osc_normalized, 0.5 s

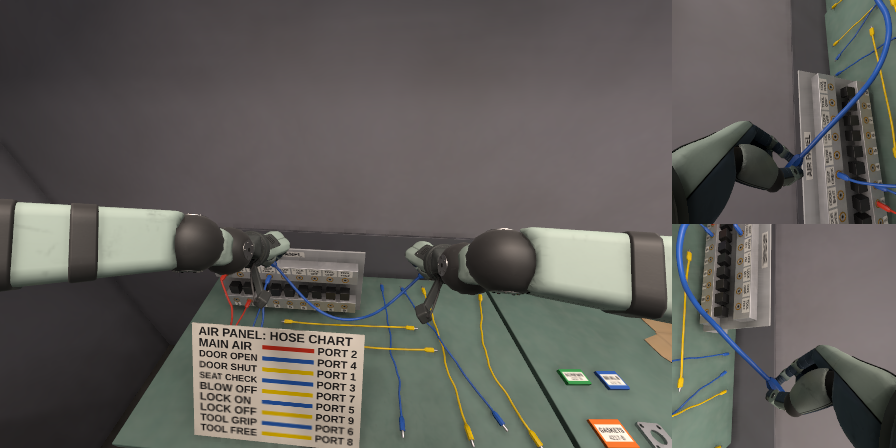R 508 -149 1220, 33 -38 -87, 83 55 7, 3, tips 13 28 104, 13 50 105, 6 38 52, -8 36 47. L 506 197 1224, 34 38 -86, -83 56 -8, 3, tips 13 -27 105, 14 -48 106, 5 -38 53, -8 -36 47. Base. Camera 142 8 1598, 81 9 -58, 11 -99 0

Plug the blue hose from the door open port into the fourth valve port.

[0.001, 0.009, 0.001, 0.000, 0.000, 0.000, 0.99, 0.000, 0.000, 0.000, 0.000, 0.000, 0.000, 0.000, 0.000, 0.000, 0.000, 0.000, 0.000, 0.002, 0.010, -0.003, 0.000, 0.000, 0.000, 1.00, 0.000, 0.000, 0.000, 0.000, 0.000, 0.000, 0.000, 0.000, 0.000, 0.000, 0.000, 0.000, 0.133, 0.855, 0.000]
